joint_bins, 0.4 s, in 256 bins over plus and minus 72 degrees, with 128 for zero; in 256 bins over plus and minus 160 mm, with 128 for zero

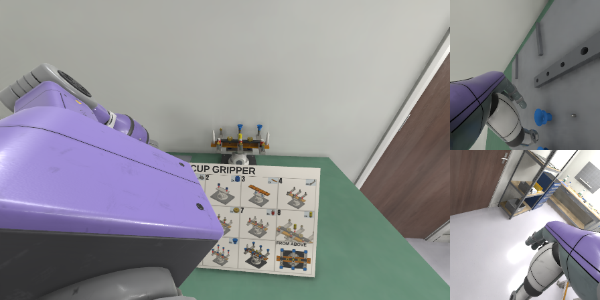R joints 45 110 21 99 103 -92 23, 380 -438 475, 0 0 -100, 98 -18 0, 96, tips 15 -12 123, 21 106 124, 4 106 125, -13 107 122. L joints 72 117 -107 92 52 -57 87, -19 729 61, -59 -1 -81, 4 -100 -2, 27, tips 15 -18 124, 15 -75 125, 6 -43 74, -10 -40 66. Torso joints 432. Base. Head 63 32. Camera 127 80 517, 39 76 -52, 89 -45 0

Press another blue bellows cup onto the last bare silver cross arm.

128 128 128 128 128 128 128 255 128 128 128 128 128 128 128 128 128 128 128 128 128 121 122 123 127 131 133 70 128 128 128 128 128 128 128 128 128 128 128 128 128 128 128 128 128 128
